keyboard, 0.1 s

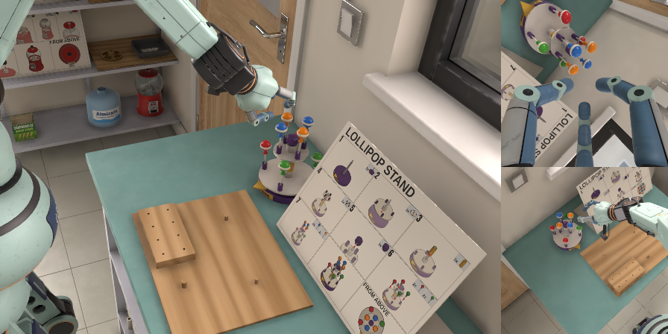R 93 619 1017, 48 67 57, 47 -74 48, 34, tips 0 -25 147, 22 13 146, -22 13 146. Base. Camera 911, 4 61 79, 100 -6 0

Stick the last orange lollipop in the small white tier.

> a5 r5 s1 x1
